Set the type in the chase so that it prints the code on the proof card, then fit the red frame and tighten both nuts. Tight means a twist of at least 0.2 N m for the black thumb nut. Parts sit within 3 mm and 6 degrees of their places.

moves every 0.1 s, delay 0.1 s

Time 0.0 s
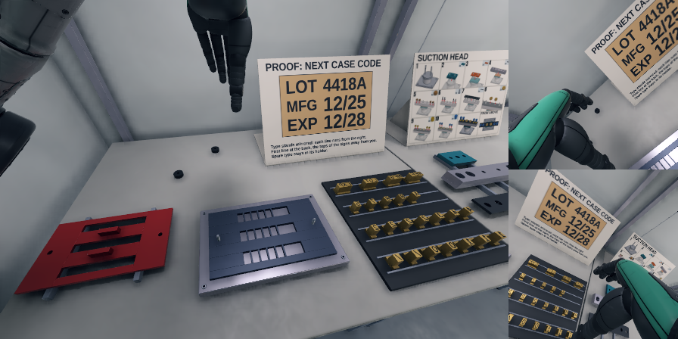C541 R599517301500600500495500600096t515488623i521606624m504606625r487607622l472604602e626537235 L491524326500600500505500400096t515512623i521394624m504394625r487393622l472396602e423522286

hold
B498499501
B494495504
B488490508
B482485512
B476481516
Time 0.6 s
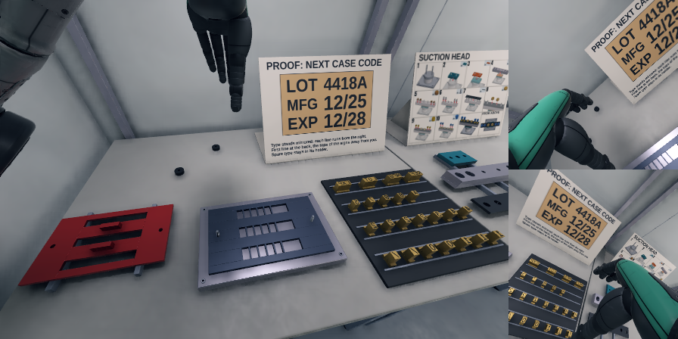C542 R599517301500600500495500600096t515488623i521606624m504606625r487607622l472604602e626537234 L491524326500600500505500400096t515512623i521394624m504394625r487393622l472396602e423522285

B471477519
B466473522
B463470525
B460467528
R501500499 B458465529
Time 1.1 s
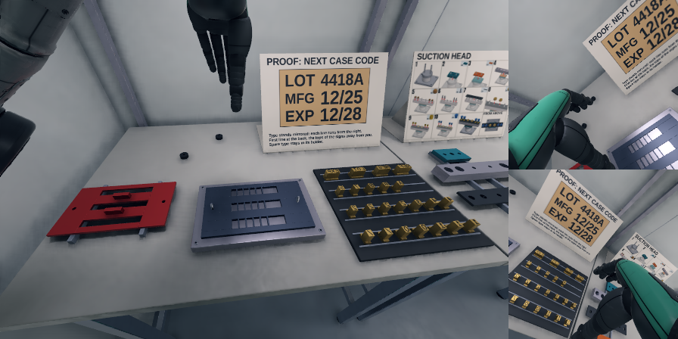C541 R599517301500600500495500600096t515488623i521606624m504606625r487607622l472604602e626537235 L492524326500600500505500400096t515512623i521394624m504394625r487393622l472396602e423522286

B456463529
B456463530
B456464530
B457466528
B460468526
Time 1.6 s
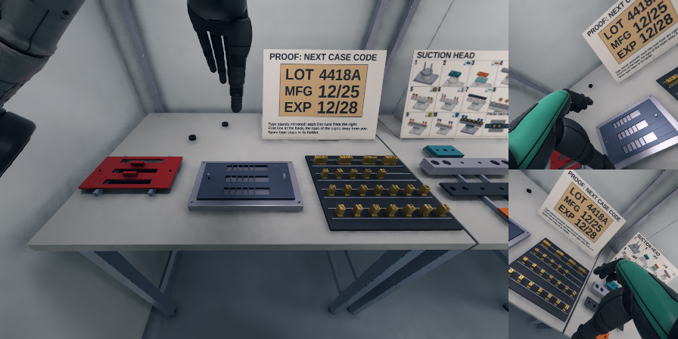C541 R598518301500600500495500600096t515488623i521606624m504606625r487607622l472604602e626537235 L492524326500600500505500400096t515512623i521394624m504394625r487393622l472396602e423523286

B463470525
B467473522
B472477519
B478482515
B483486512
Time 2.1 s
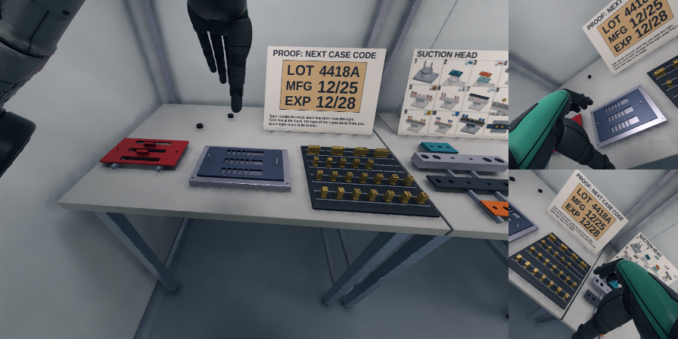C541 R598518301500600500495500600096t515488623i521606624m504606625r487607622l472604602e626537235 L492524326500600500505500400096t515512623i521394624m504394625r487393622l472396602e423523287

B489491507
hold
L499500501
hold
hold
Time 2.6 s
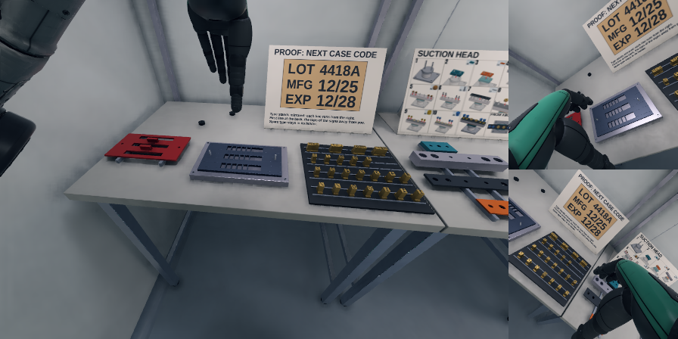C542 R598517301500600500495500600096t515488623i521606624m504606625r487607622l472604602e626537235 L492524326500600500505500400096t515512623i521394624m504394625r487393622l472396602e423522286

hold
hold
hold
hold
hold
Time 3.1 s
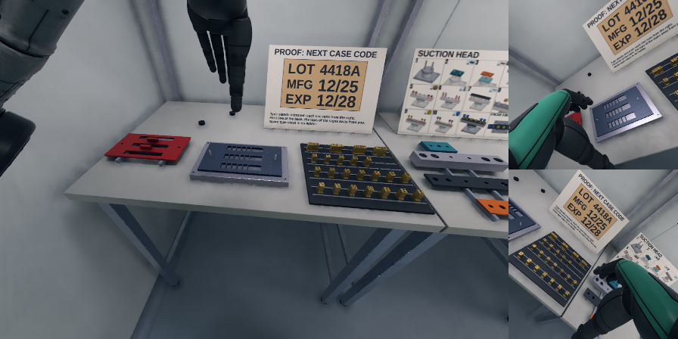C541 R598517301500600500495500600096t515488623i521606624m504606625r487607622l472604602e626537235 L491524326500600500505500400096t515512623i521394624m504394625r487393622l472396602e423523286

Ri499500500m500493500r500499500
Ri497500500m500467494r500480501l501492504
Ri495500500m501445473r501448487l503463506
Ri495500500m502449457r502437457l507439486
Rm502473461r502458447l506447460
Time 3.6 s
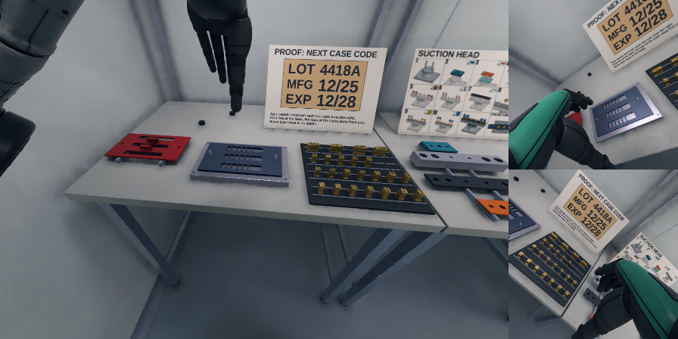C541 R598517301500600500495500600075t515488623i516605624m505552600r488554607l474565607e626537235 L491524326500600500505500400096t515512623i521394624m504394625r487393622l472396602e423523286

Rm501492478r502486461l505474456
Rm501497492r501499487l501496474
Rm500499495r500500498l500500492
Rm500500496r500500498l500500498
Rt500502501i500494502r500501497l500500496
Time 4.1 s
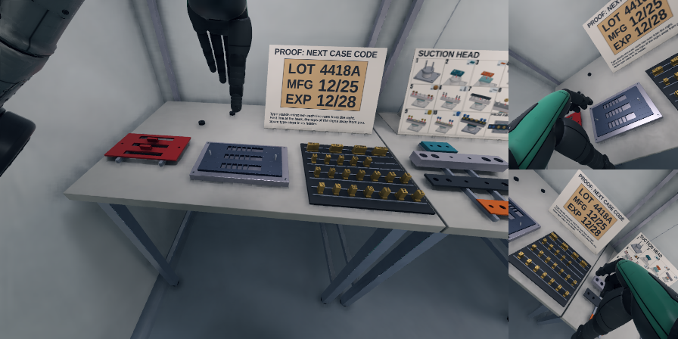C541 R598517301500600500495500600072t515488623i515605624m506543575r490540569l479539564e626537235 L491524326500600500505500400096t515512623i521394624m504394625r487393622l472396602e423523286

R498502503t500507502i500487502 L495501501e492497497
R496506508t500512501i500484501 L488504502501501500500e484495494
R493510516500501500500t500513501i500488500 L477508505502501500500e470495488
R491513523500502500500t500510500i500491500 L469511509503502500500e462495483
R487518531500502500500i500489500 L459514513503502500500e456499478
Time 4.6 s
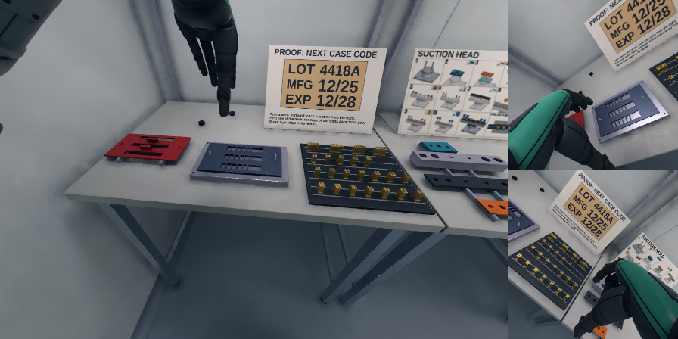C541 R596521307500600500496500600047t515503626i515587626m506543574r490540566l479539560e626535234 L484527328500600503503503400096t515512623i521394624m504394625r487393622l472396602e412521282

R483524537500503500500t500503498i500489500 L452518514504502499500e455509475
R481527542501503500500t500508499i500489499 L448519515504503499500e456516472
R482527543501503500500t500511500i500489500 L446519516504503500500
R482527543501503500500t500512500i500495500 L446517516505503500500
R482529543501503501500t500511500i500496500 L446517516505503500500
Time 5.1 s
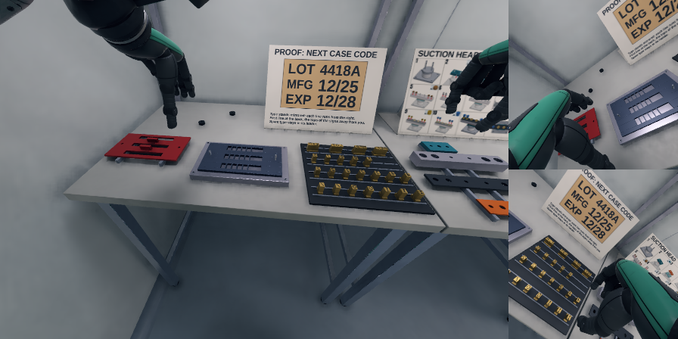C541 R588535327501600498501502600028t515514624i515571626m506543574r490540566l479539560e623509230 L458536336500600510498510400096t515512623i521394624m504394625r487393622l472396602e391528267

R482529543502503501500t500510500i500498500 L447517515504503500500
R483528542502503501500t500501500i500496500 L447517515504502500500
R483527542t501510498i502486497m500500498r500500498l500501498 L448517514505502500500
R482526541502502500500t500502500i500499500m500500501r500500499l500500499 L449517514505503500500
R481526543501503500500t500507499i500496499m500501500 L452517513504503500500
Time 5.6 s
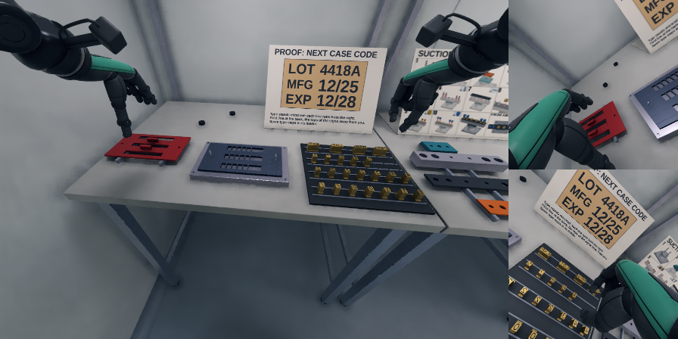C541 R579549348501600499505501600011t516526624i517561624m506543573r490540565l479539559e612494246 L431545344501598517493517402096t515512623i521394624m504394625r487393622l472396602e379535250

R481526545501503501500t499499501i498507501m500500501r500500501l500500501 L455516513504502499500
R482528544501503501500 L461514511504502499500
R484528540502503500500e478512539 L467512509
R486529532e487521533 L475509506502501500500
R491531524e493524526 L481506505
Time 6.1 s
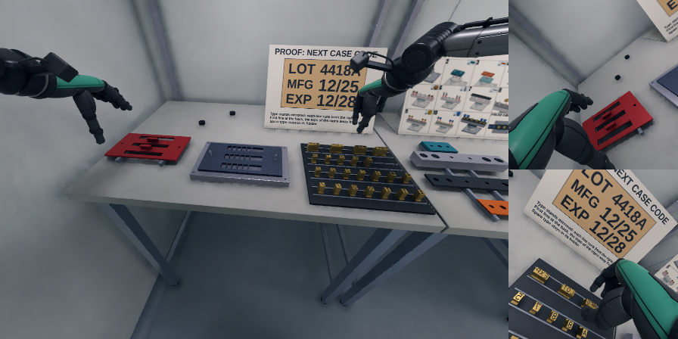C541 R570563369501600499510501599015t515525624i515568625m506543574r490540566l478539560e600497267 L412552349503597522490523403096t515512623i521394624m504394625r487393622l472396602e375536241

R494529515 L489503503
R496526508 L496501501501500500500
R498520504
R500515501e501508504
R500508500e503507501
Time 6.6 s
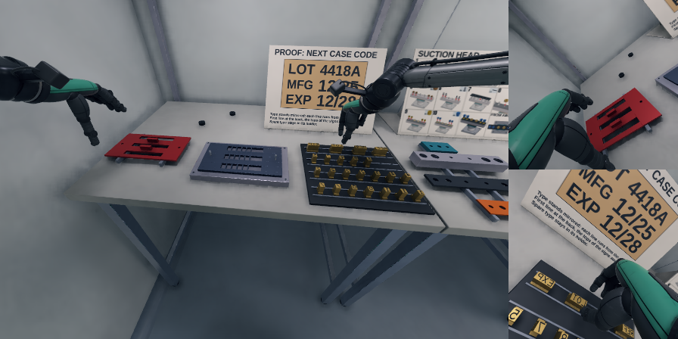C541 R569576373501600500510500599016t515525624i515568625m506543574r490540566l478539560e597503273 L409553351503597524490524403096t515512623i521394624m504394625r487393622l472396602e375536240

hold
hold
hold
hold
hold
L500500500
